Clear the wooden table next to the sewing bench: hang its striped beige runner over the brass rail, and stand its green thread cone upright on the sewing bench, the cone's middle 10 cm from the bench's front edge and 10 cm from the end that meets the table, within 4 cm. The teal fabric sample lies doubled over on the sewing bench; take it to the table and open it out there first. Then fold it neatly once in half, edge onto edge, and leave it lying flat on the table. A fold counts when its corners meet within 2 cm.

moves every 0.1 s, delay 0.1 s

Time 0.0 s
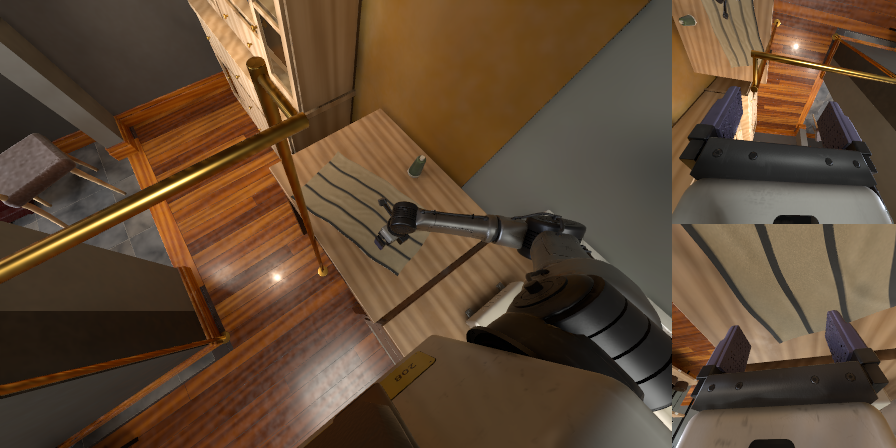C568 R549691317500600500583500556094e624622294 L478494291500600500417500444094e457478218 E466569

hold
B495500500
B482500500
B466500501
B455500501
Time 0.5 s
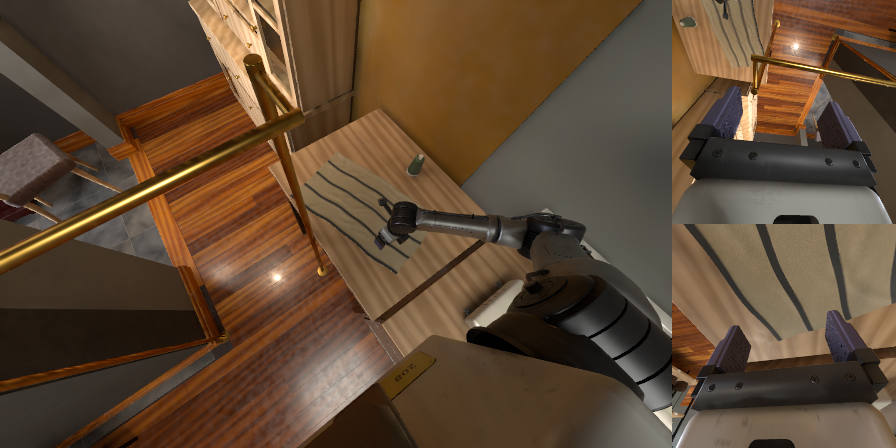C568 R549691317500600500583500556094e623622295 L478494291500600500417500444094e456478219 E466569

B454500501
B461500501
B476500501
hold
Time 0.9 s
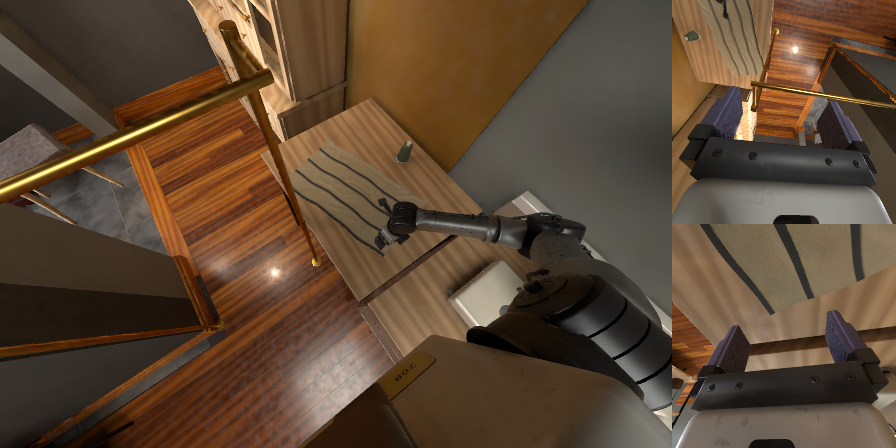C569 R549691316500600500583500556094e624622294 L478494291500600500417500444094e457477218 E466569

hold
hold
hold
hold
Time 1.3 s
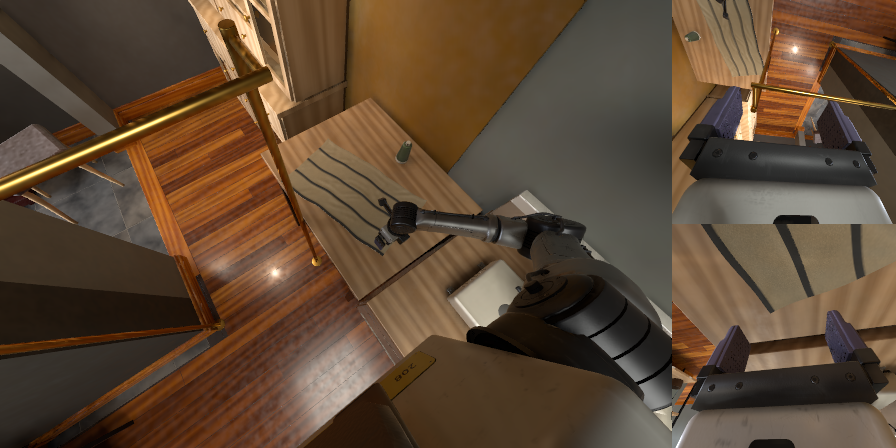C568 R549691317500600500583500556094e624622294 L478494291500600500417500444094e457478217 E466569

hold
R501501502500497500500
R501502504500492500495
R502503508500486500500
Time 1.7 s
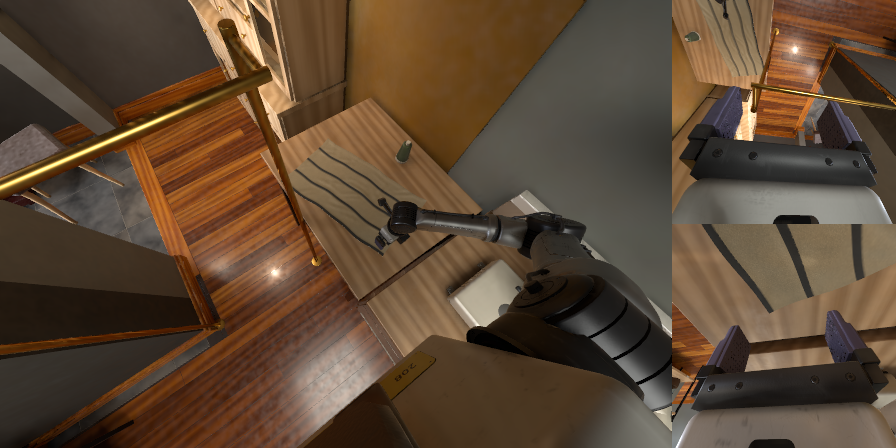C568 R550692317500600500581500559094e624622294 L478494291500600500417500444094e457478218 E466569

R504504512500480500491
R505505515500476500500
R505506516500473500492
R504507516500471500500
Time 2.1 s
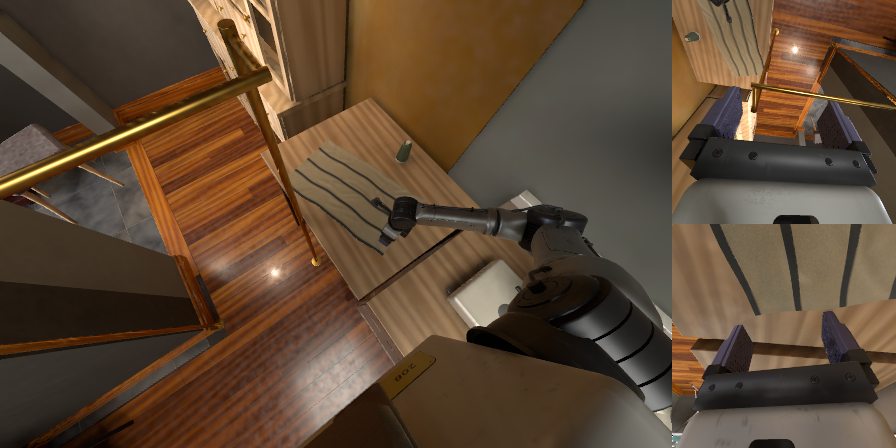C568 R551693322500600500562500578085e624620298 L478494291500600500417500444094e457478218 E466569

R505506516500471500496
R505506516500472500500
R505507516500472500495
R505507516500471500500
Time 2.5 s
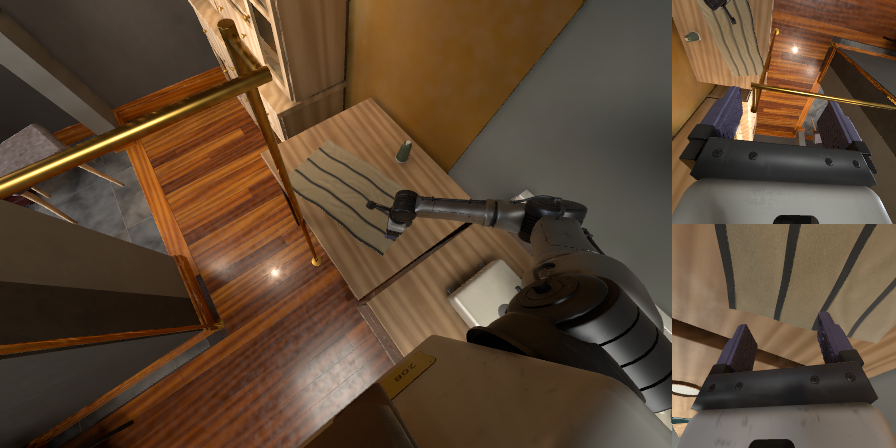C568 R553697330500600500518500598072e623617302 L478494291500600500417500444094e457478218 E466569

R505506516500471500496
R505506516500471500500
R505506516500471500495
R505506516500472500500
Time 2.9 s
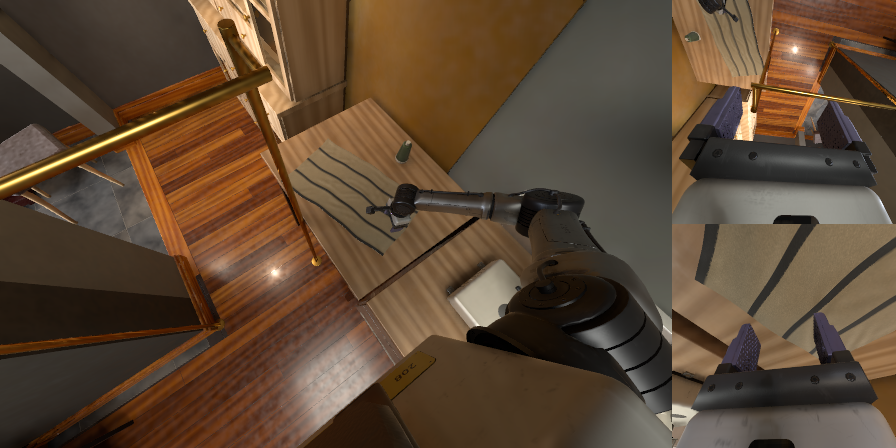C568 R555699336500600500480500598067e621615306 L478494291500600500417500444094e457478218 E466569

R505507516500472500496
R504507516500472500500
R504508515501473501497
R504512512500478500500
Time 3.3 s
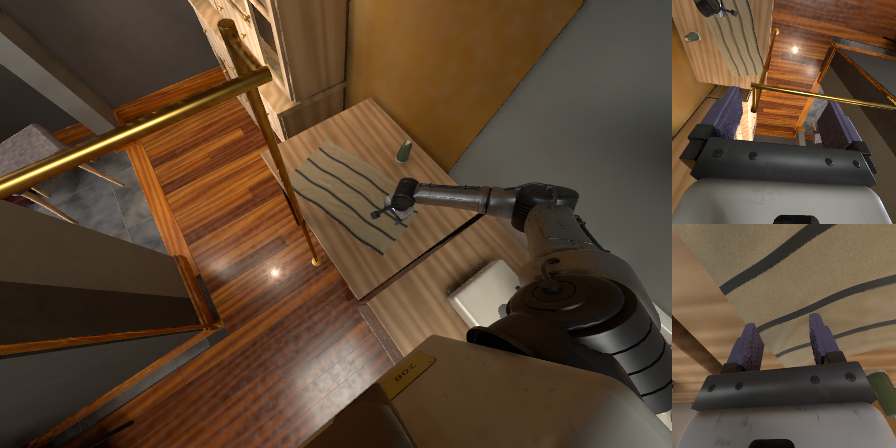C568 R557703344500600500437500577055e618614309 L478494291500600500417500444094e457478218 E466569

R503516509500484500500
R501519505500491500500
R500519502500496500500
R500515500
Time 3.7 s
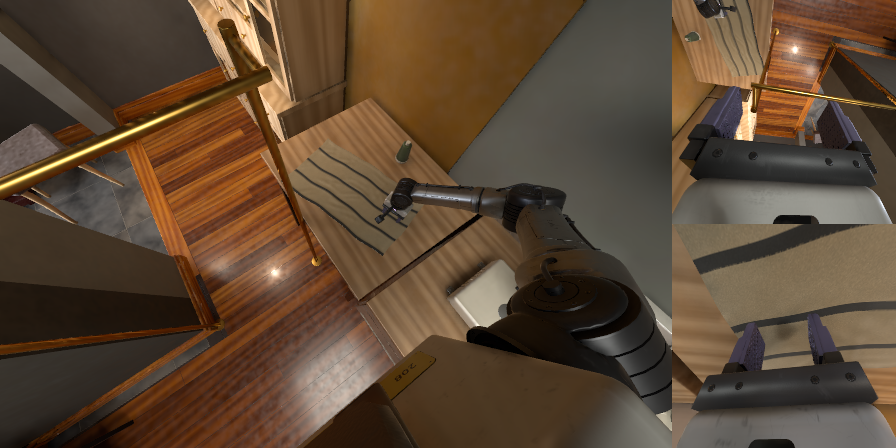C568 R558710347500600499422500563055e615616310 L478494291500600500417500444094e457478218 E466569

R500509500
R501504500
hold
hold
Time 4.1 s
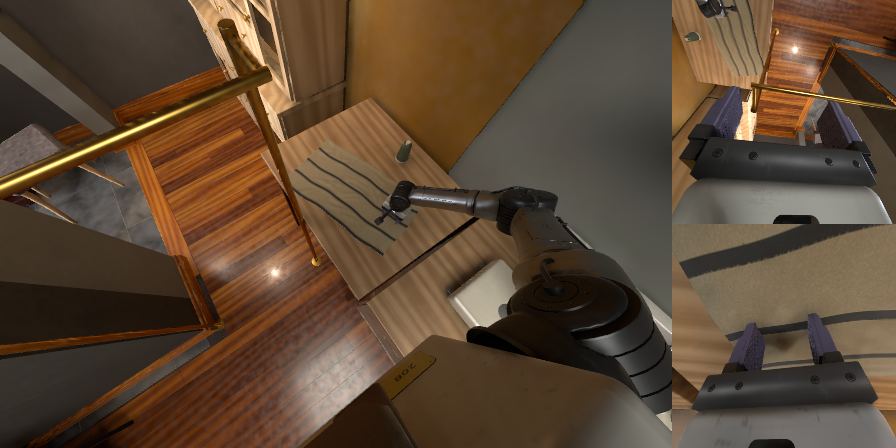C568 R558713347500600500422500562055e612619309 L478494291500600500417500444094e457478218 E466569

R500501500
R500503500
R500504500
R499505500
R500506500
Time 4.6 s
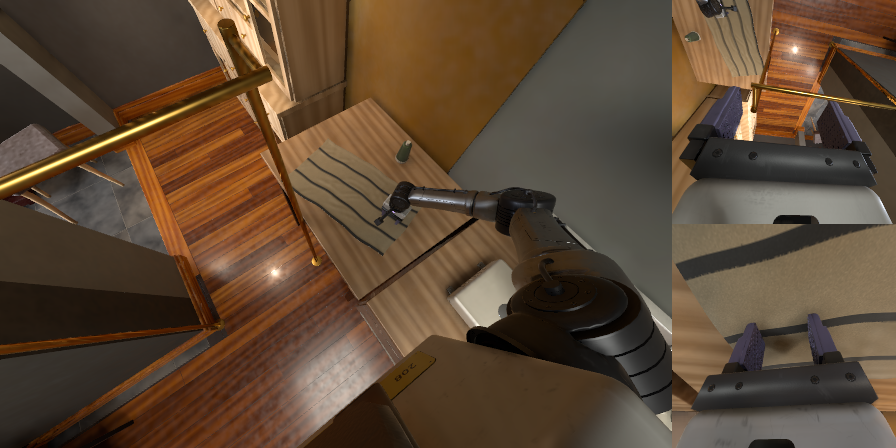C568 R559715347500600500422500562055e612620309 L478494291500600500417500444094e457478218 E466569

R500506500
R500500499
hold
hold
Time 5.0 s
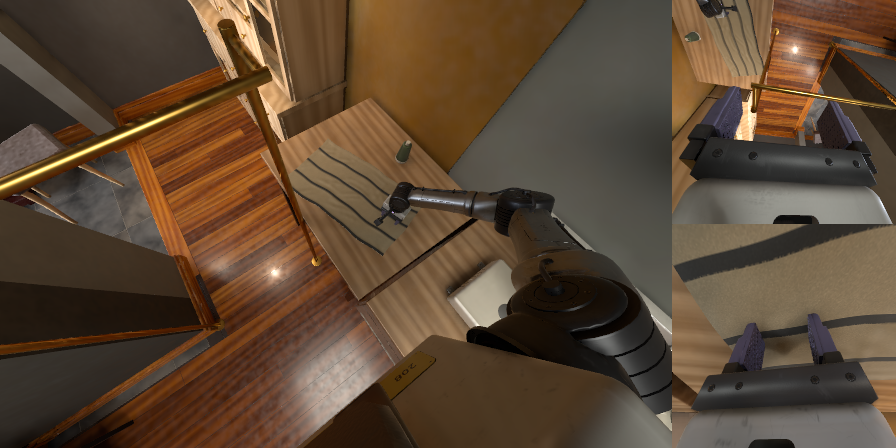C568 R558715347500600500422500562055e612620309 L478494291500600500417500444094e457478218 E466569

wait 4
R500502500
R500503500500500500490
R500504500500500500490
R500504500500500500490
R500503500
hold
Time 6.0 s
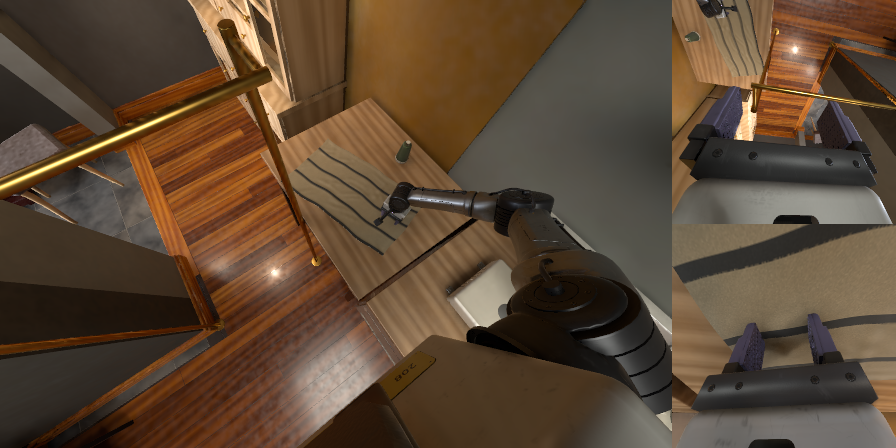C568 R558715347500600500422500562051e611620309 L478494291500600500417500444094e457478217 E466569

R500503499500500500490
R501503499500500500490
R501503499500500500490
R500503499500500500490
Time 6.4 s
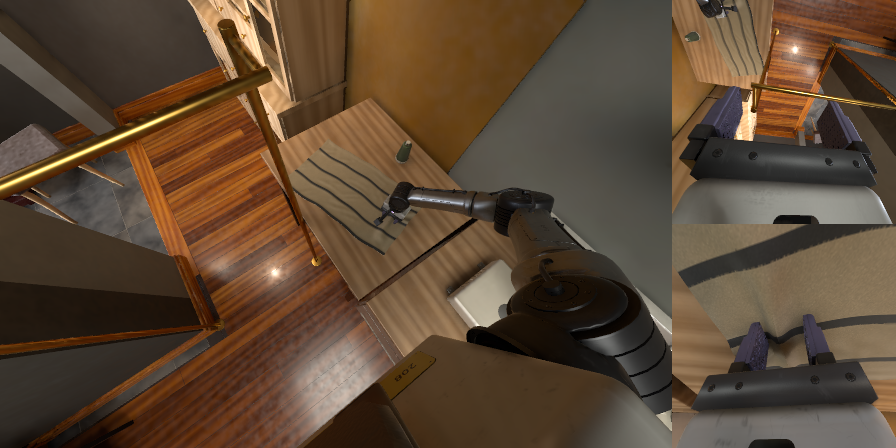C568 R558715347500600500422500562045e611620309 L478494291500600500417500444094e457478217 E466569

R500503498500500500490
R500503498500500500490
R500503498500500500490
R500503498500500500490
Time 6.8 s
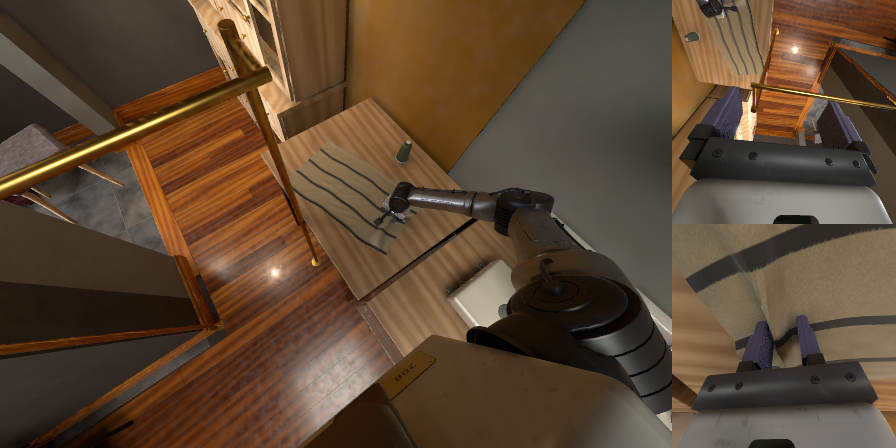C568 R558715347500600500422500562032e611620309 L478494291500600500417500444094e457478217 E466569

R500503499500500500490
R500504499500500500490
R500503499500500500492
R500503498500500500493
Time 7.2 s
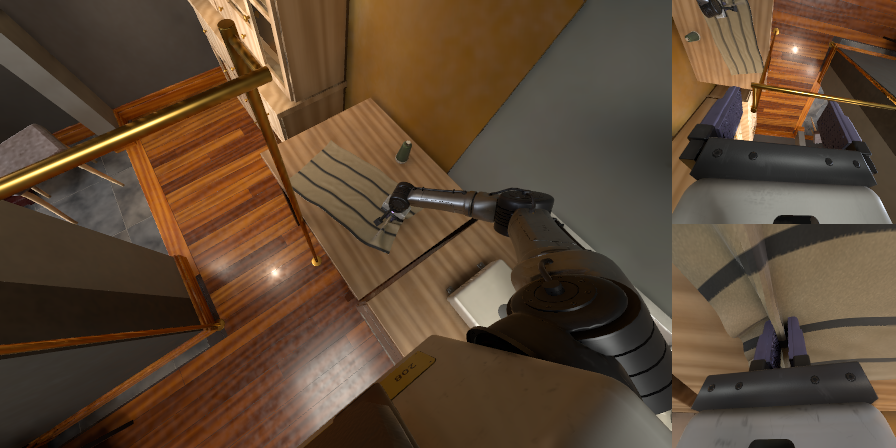C568 R558715347500600500422500562009e611620309 L478494291500600500417500444094e457478217 E466569

hold
hold
R500504498
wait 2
R500503498 L500499500
R500499498e499497500 L500495500e500495500
R500492498e498490499 L500489500e500488500
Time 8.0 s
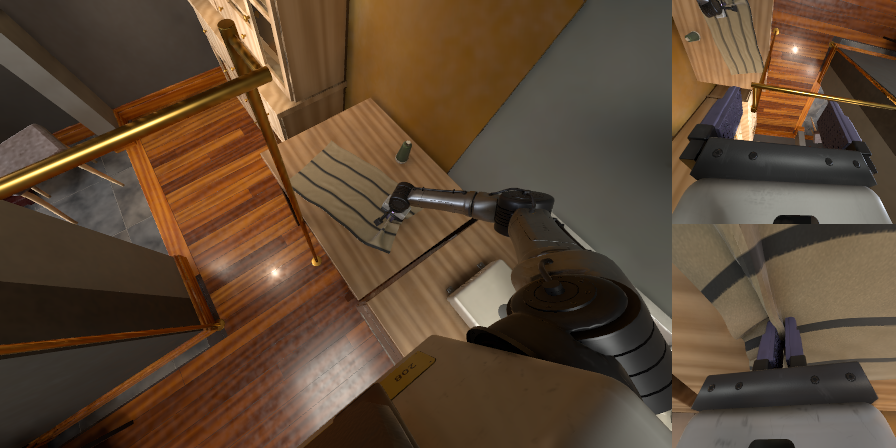C568 R558715347500600500422500562008e611620309 L478494291500600500417500444094e457478218 E466569

R500483500e499482500 L500482500e500481499
R500476501e501478501 L500477500e500479500
R500473501e502476501 L500474500e501479502
R500475500e502477501 L500475500e501480502
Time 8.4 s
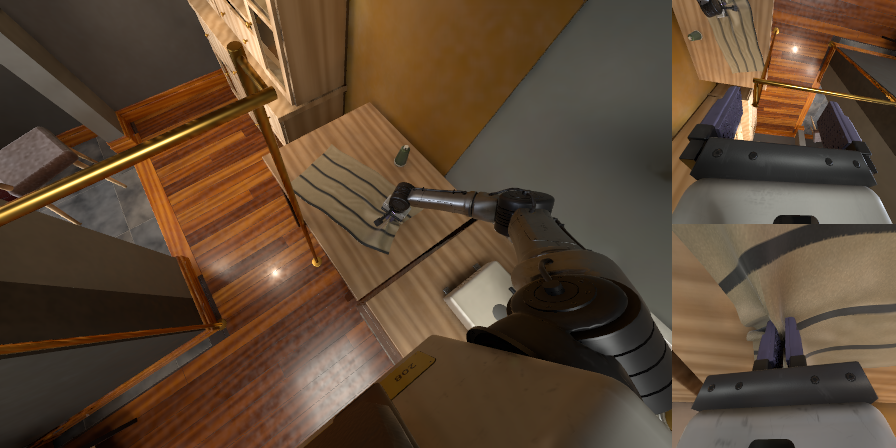C568 R558715347500600500422500562008e611621309 L478493291500600500417500444094e457479218 E466569

R500479500e500479500 L500478500e500480501
R500480500e499480500 L500480500e500479500
R500480500e499480500 L500481500e500479499
R500480500e499480500 L500481500e500479499
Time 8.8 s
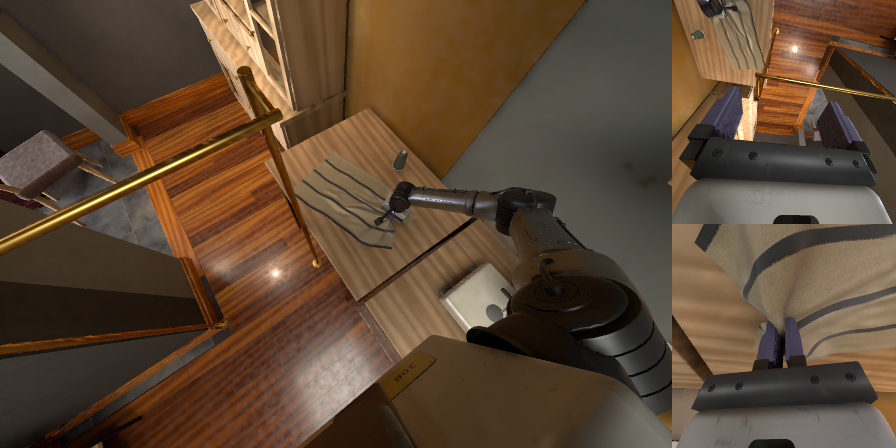C568 R558714347500600500422500562008e612620309 L478492291500600500417500444094e457478218 E466569

R500480500e500480500 L500479500e500479500
R500480500e500480500 L500479500e500479500
R500480500e499480500 L500480500e499479500
R500479500e500479500 L500480500e499479500
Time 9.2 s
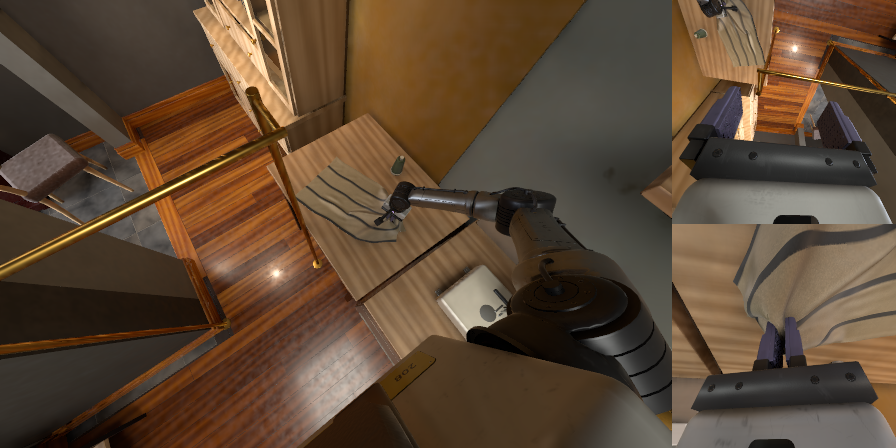C568 R558714347500600500422500562008e612621309 L478492291500600500417500444094e457479218 E466569

R500481500e499480500 L500481500e499479499
R500486500e497483499 L500486500e498479497
R499493499e497491499 L500493500e499487498
hold
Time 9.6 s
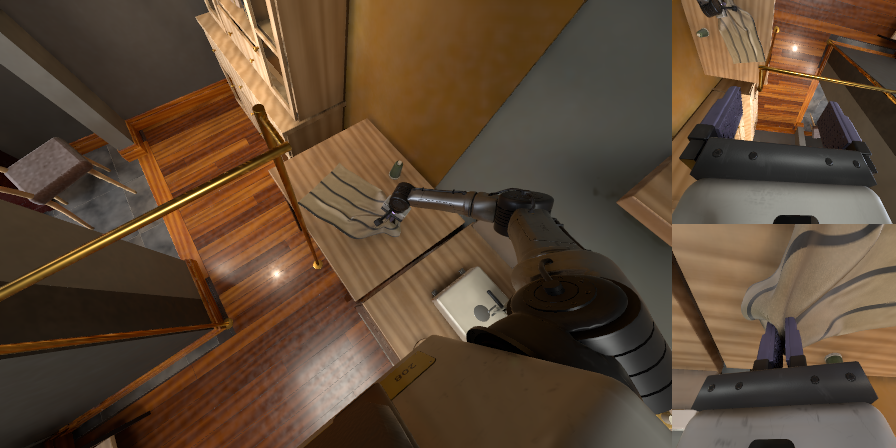C568 R558716347500600500422500562008e611621309 L478494291500600500417500444094e457479218 E466569

hold
hold
hold
hold
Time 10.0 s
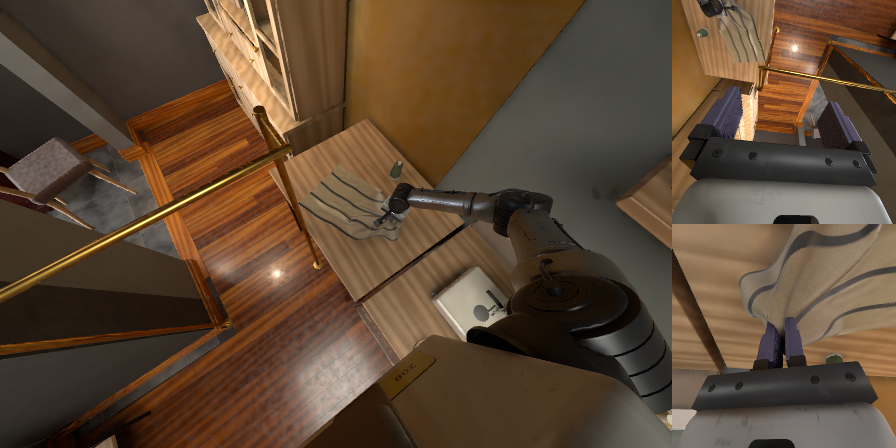C568 R558716347500600500422500562008e611621309 L478494291500600500417500444094e457478218 E466569

hold
hold
hold
hold
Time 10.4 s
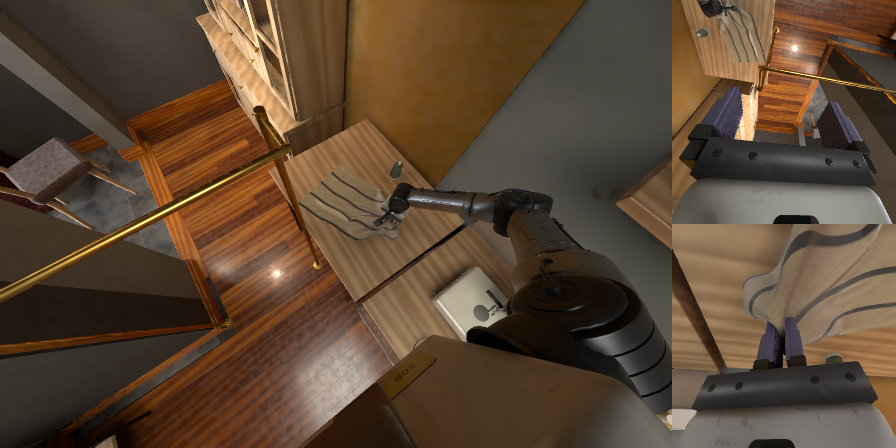C568 R558716347500600500422500562008e611621309 L478494291500600500417500444094e457478218 E466569

hold
hold
hold
hold
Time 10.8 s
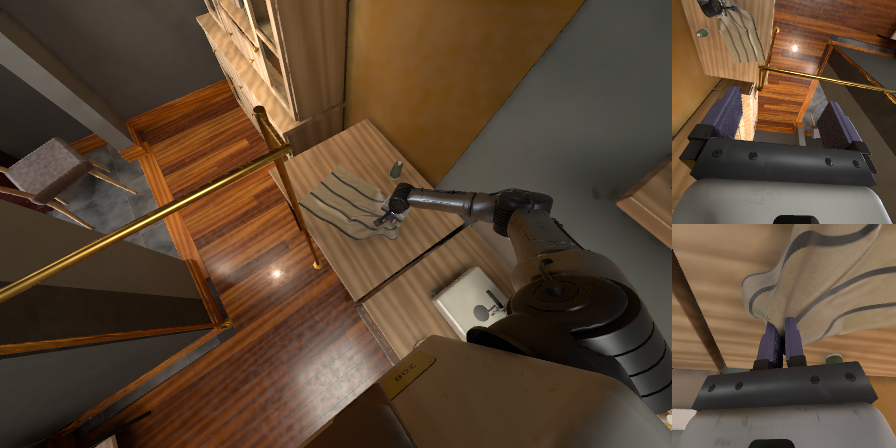C568 R558716347500600500422500562008e611621309 L478494291500600500417500444094e457478218 E466569

hold
R499498500 L494503499e490501499
R498497500 L487508498500499500500e480502498
R496495499500501501500 L477515497500498500500
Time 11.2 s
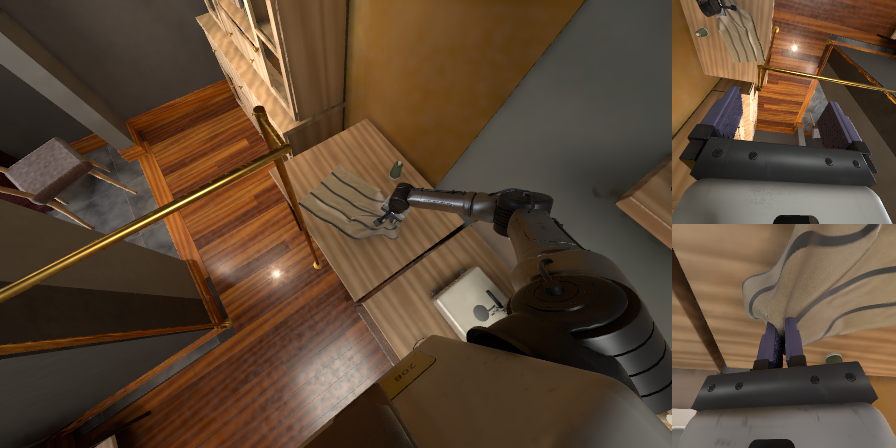C568 R558716347500600500422500562008e611621309 L477495291500600500417500444094e455478217 E466569

R494493498500502502500 L468521496e467505491
R492490497500502502500 L459528494499498501500e458508489
R490489497500502501500 L456533492499498500500e458509486
R490488498500503501500 L456537490
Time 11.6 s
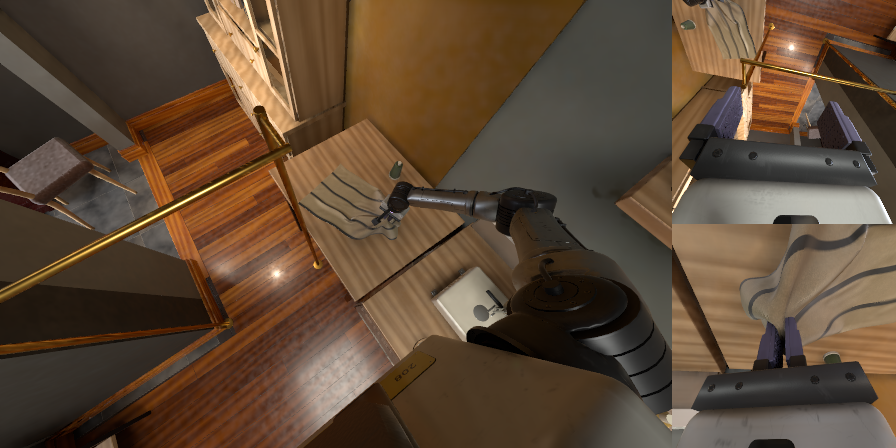C568 R555712346498600500423498564008e612620309 L461506288499600499419499441094e441480214 E466569

R490489497500503502500 L458541489500499498500e453518484
R490488497500503502500 L463544487500500497500e452522484
R491488497499503502500 L466547485501501496500e457521482
R491488498500502502500 L471549484501501495500e462521479
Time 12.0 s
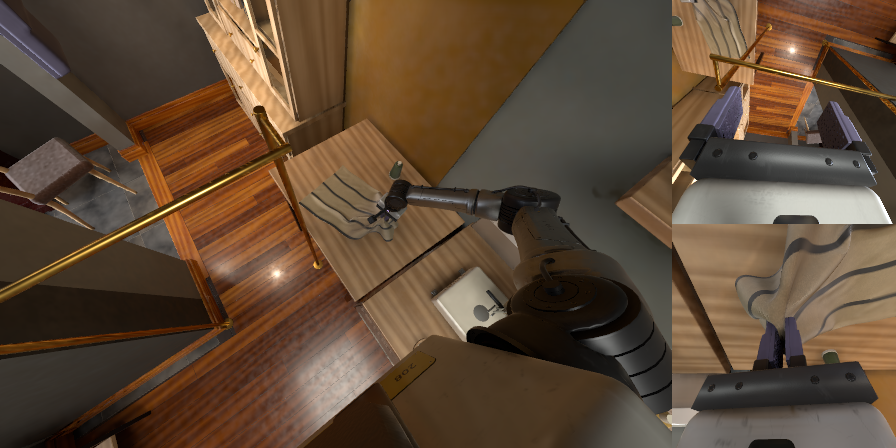C568 R551707345495600501427496568008e613618309 L444524283503600500419502441094e421487207 E466569

R490489497500502502500 L477550483502501493500e463523479
R490489497500503502500 L484552481502501490500e464527478
R490488497500503502500 L489554480503501488500e465530478
R491488497500502502500 L496554479504500486500e466534477
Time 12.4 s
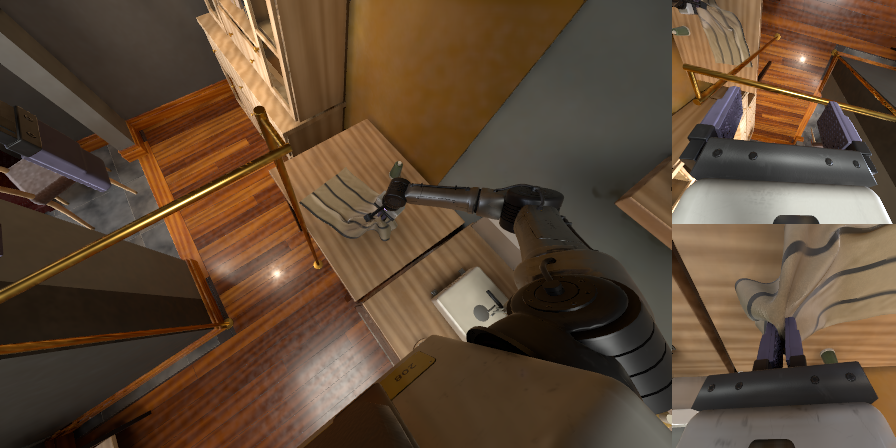C568 R547702344492600501430494571008e614617310 L435547275516599503420514442094e405497197 E466569

R490488497500502502500 L504552478504499483500e467537477
R490489497500503502500 L513551477504497479500e469541477
R490489497500503502500 L519548478503495475500e471544477
R490488497500503502500 L525542480503491472500e475546479
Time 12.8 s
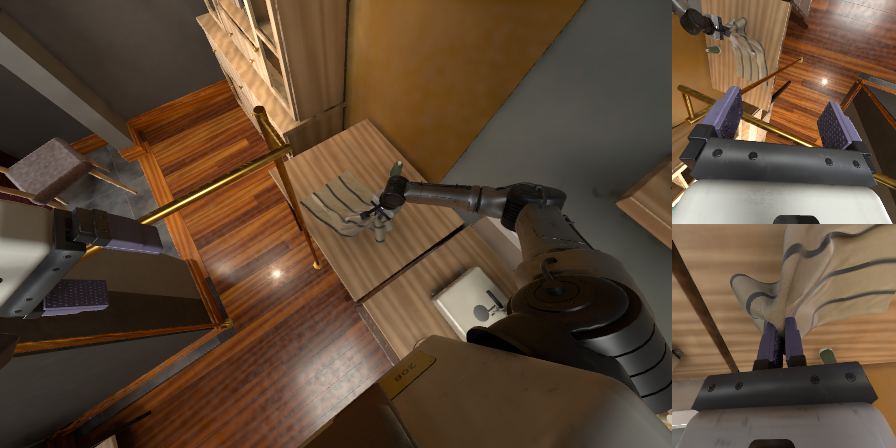C568 R542697342489599501433492573008e614616310 L438570265542590510429540442094e390513187 E466569

R490488498500503502500 L529534484502488469500e478547480
R490488497499502502500 L530526490500485467500
R490489497499502502500 L528520496498483467500
R490488497500503502500 L523514503495481468500
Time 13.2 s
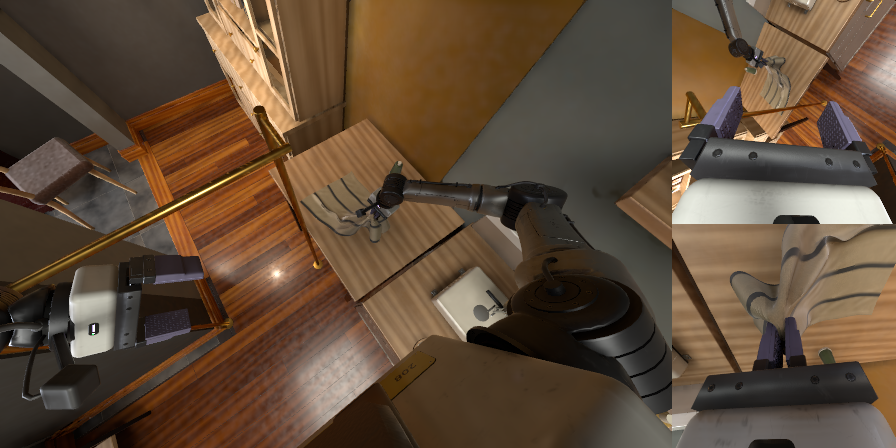C568 R538692341487599501436490576008e614616311 L451584260575562523467566432094e380534179 E466569

R491488497500503501500 L519510509493480468500
R490488498500502502500 L514509516491479469500
R490489498500502502500 L510510520489478471500
R491489498500503502500 L505511522488479474500
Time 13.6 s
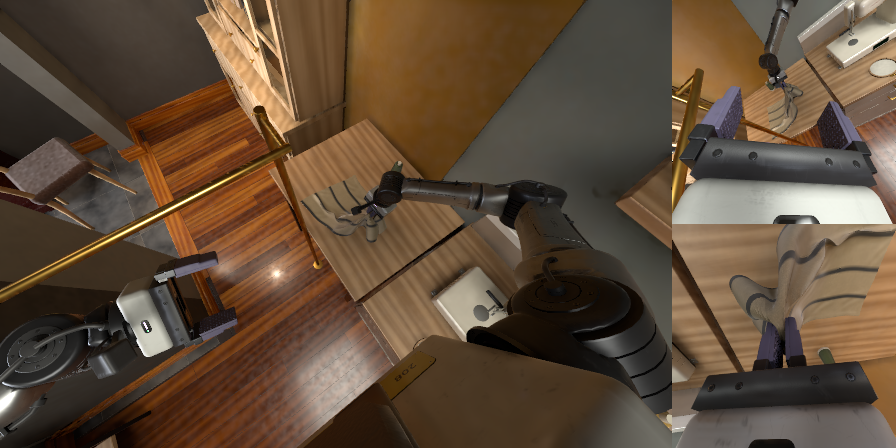C568 R533687340484599502439489578008e614615311 L459589264586527544520560423094e376553177 E466569

R492490498 L501512523489481477500
R492491498500502501500 L498514523489482479500
R492491497500502502500 L495515521489482480500
R493492497500502502500 L494516520489482481500
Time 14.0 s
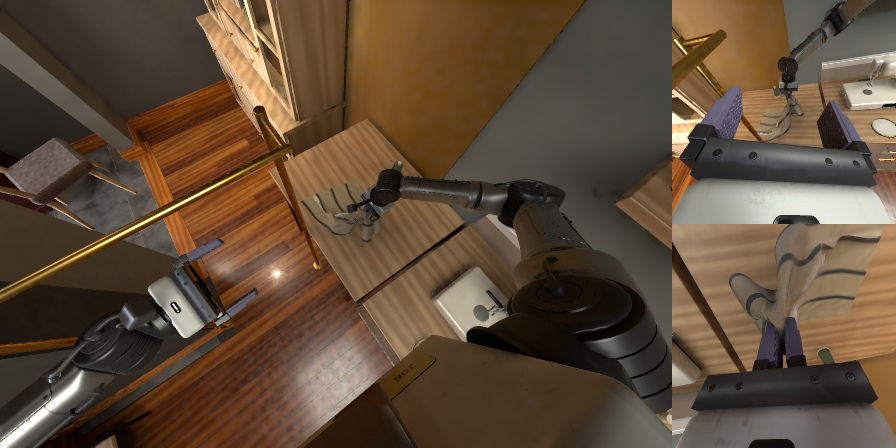C568 R530682339482598503442487581008e613616312 L459595273576509564559533426094e376573179 E466569

R493492497500502501500 L491518519489482482500
R492491497500502501500 L488519518489482483500
R491490496500501502500 L486521516489482483500
R485486491500501503500 L483525515488480482500e524551488
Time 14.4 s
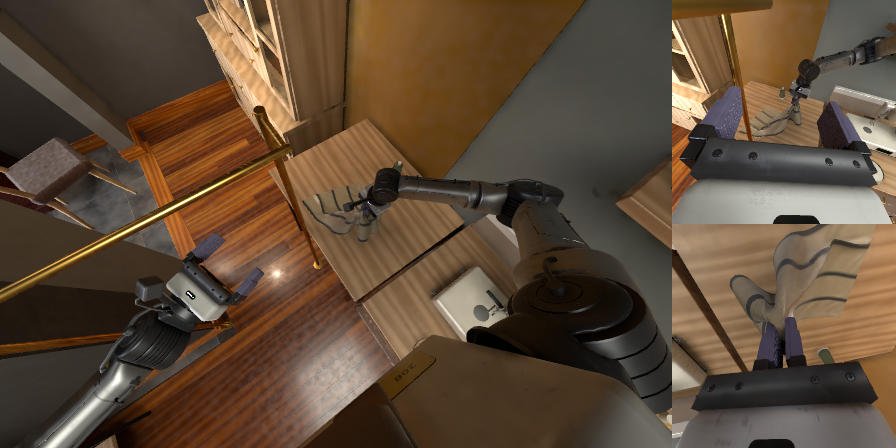C568 R527678337480598503445486582008e612616312 L455603281558504581581503442094e381596176 E466569

R478481484500502504500 L478529513487476480500e530553485
R471476477500502505500 L475533510487473478500e537555482
R466472472499501506500 L476538506486472477500
R462470469499501507500 L478541502486472476500
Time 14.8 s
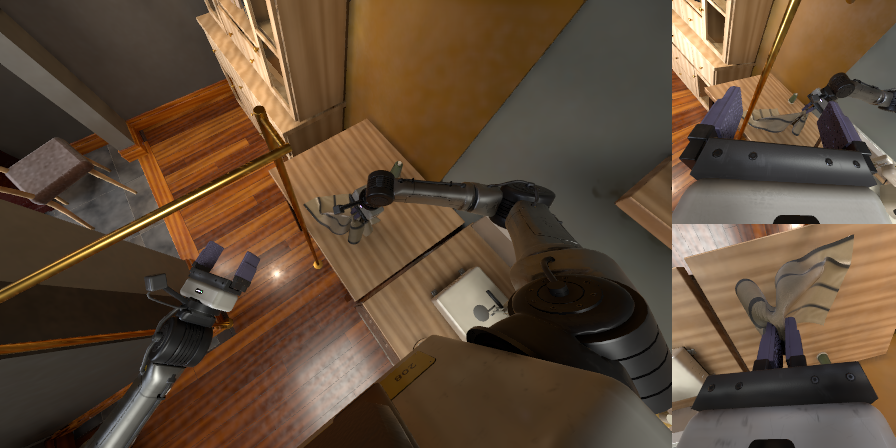C568 R516669329474596504448482584008e609618313 L445616285528508596592468476094e393618170 E466569

R460469466499501508500 L480543497486473476500
R460468465499501508500 L484547491485473476500
R460468466499501508500 L487549485484473477500
R460468466499501508500 L491551478483474477500e550528482
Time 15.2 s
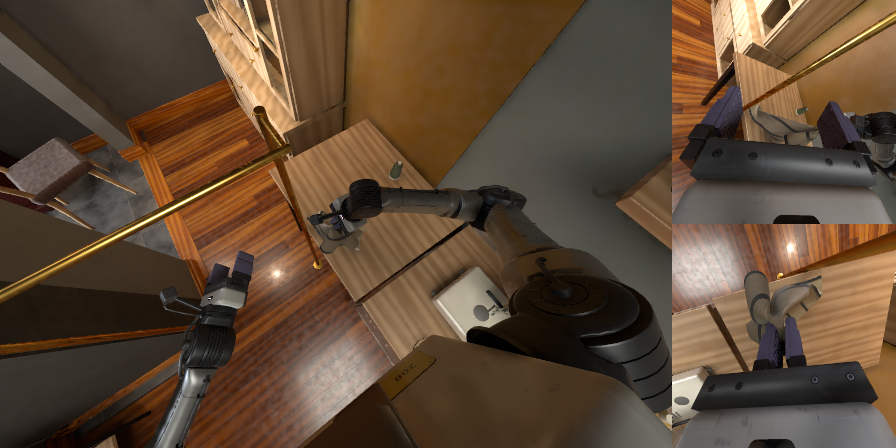C568 R499656315463593503452478585008e599624313 L438636282494527596575437522094e413636162 E466569

R460468466499501508500 L494552472483475478500e548522481
R459468466499501507500 L497552466483476480500e543516480
R460468466499501507500 L500551462483477481500e538511480
R461467467500501507500 L503549458482478482500e535506479
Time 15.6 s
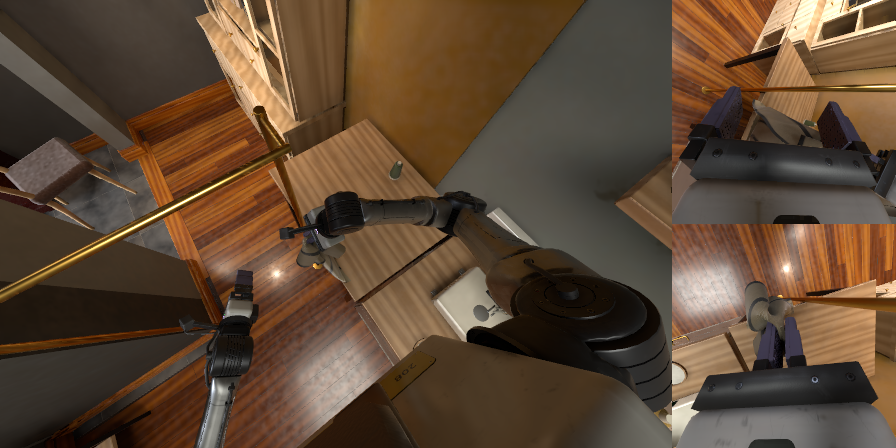C568 R481641300453588503456474586008e580631313 L436658269475555580538430560094e432645154 E466569

R463465468500501507500 L507546455482479483500e533502479
R465461472501501505500 L510541452482481484500e531500478
R469458476502501503500 L512538449482482485500
R473453480504501500500e439471513 L514534449482482486500
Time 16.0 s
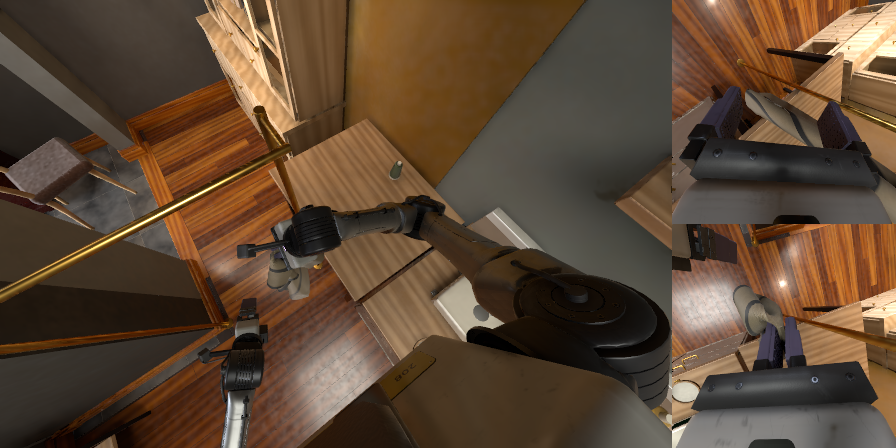C568 R467627288446584504460470586008e556633312 L438675251471577557503442581094e447646144 E466569

R477448484505501498500e442445529 L516530450483483487500
R479445488506501497500e447425535 L515525457486486489500
R481446488506501496500e453415530 L512520465488489492500
R481445487506501496500e458409521 L508513477492493494500
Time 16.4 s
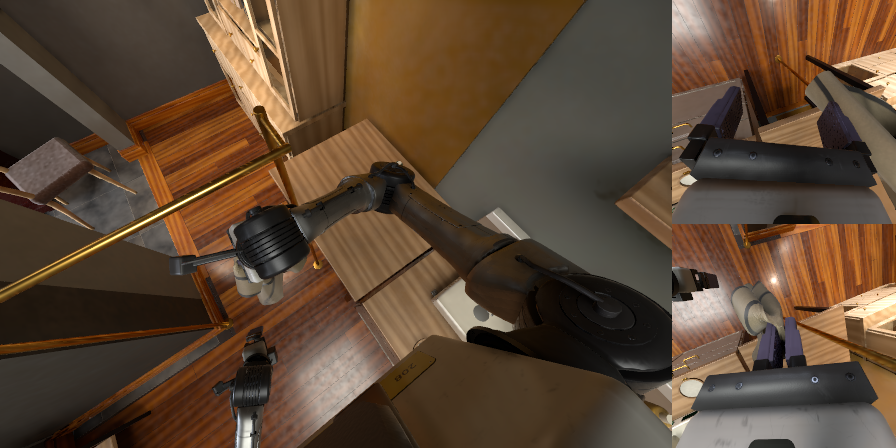C568 R455602280448585512460464584008e531611322 L445690228478594527471468590094e457644135 E466569

R480444488506501496500e465404512 L505508487495496496500
R480444488506501497500e473402502 L501504494
R481445488506501497500e482400494
R480447491506501496500e489406486
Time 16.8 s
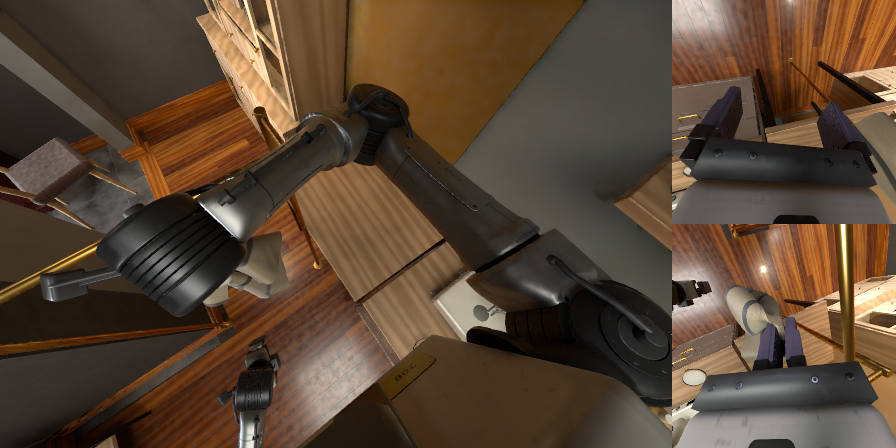C568 R447579274453586522460458581008e515571327 L447693223481596519464475590094e460643132 E466569

R478449495506500495500e491423479
R475453503506500495500e493439476 L500499500
R471460513507500494500e492456476
R468468524507500493500
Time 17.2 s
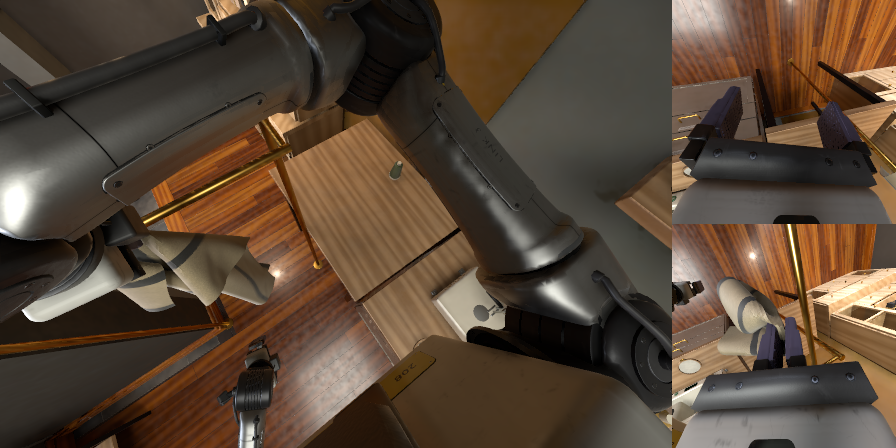C568 R437557274461587530457454577008e510536319 L447693223481596520464475590094e460642132 E466569

R466477532506500492500
R467488537505500493500
R468496539504500495500
R470506540503500497500
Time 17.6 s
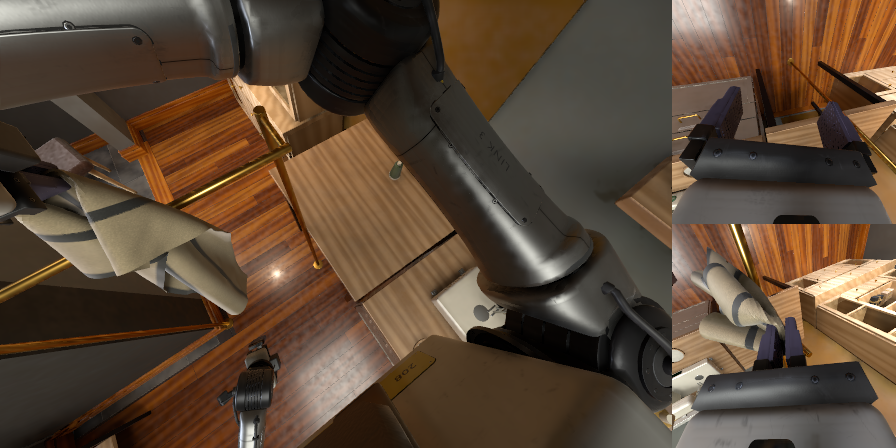C568 R422549288471588537452453574008e505528310 L447693223481596520464475590094e460643132 E466569

R471514540
R473520539501500500500
R475523537
R478527534e491516497
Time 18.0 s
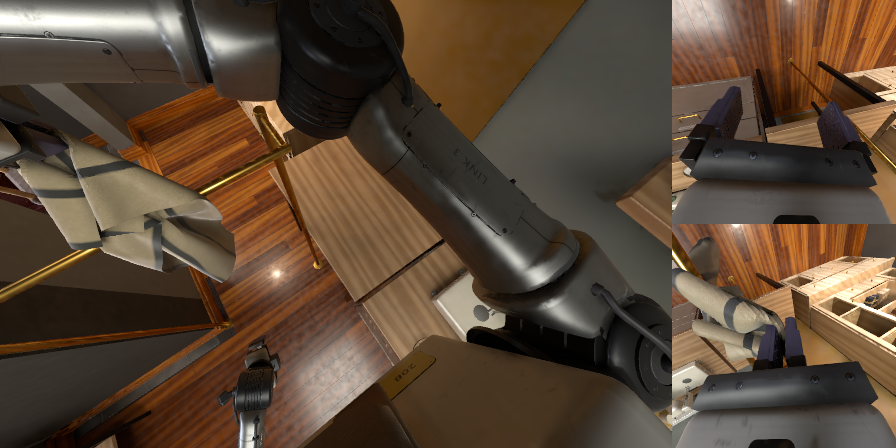C568 R410554304473588539451453573008e500533307 L447693223481596520464475590094e460643132 E466569

R480531531e490520497
R483534527e489525498
R485538522
R487539519
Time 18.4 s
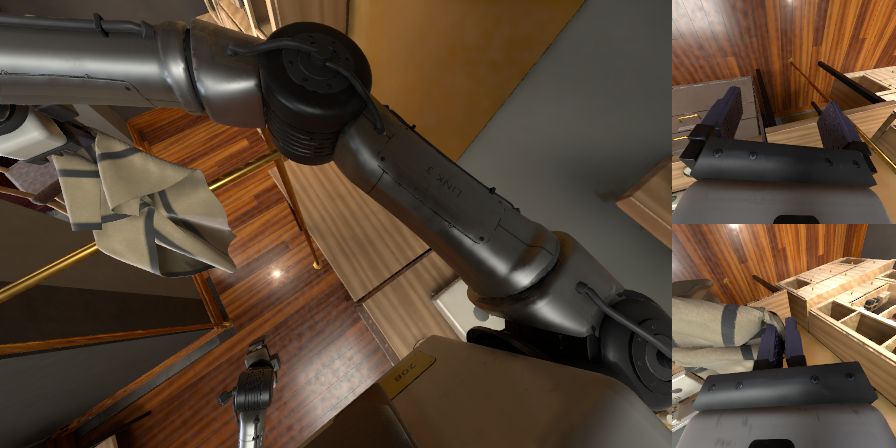C568 R402566316473588539451453573008e495541305 L447693223481596520464475590094e460643132 E466569

R489539515500500500500
R493538511499500499500
R495536508499500499500
R496532505498500499500
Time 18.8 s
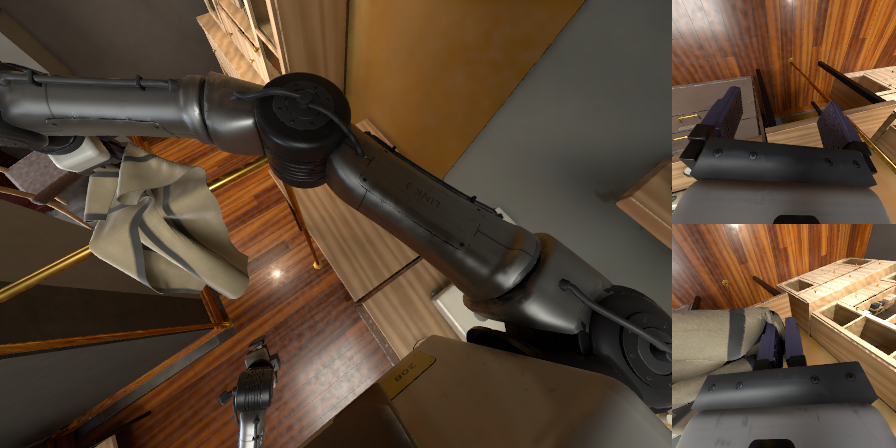C568 R398584323474589538450454574008e491551304 L447693223481596520464475590094e460643132 E466569

R497527503
R498520503499500499500
R499513502
R500507501
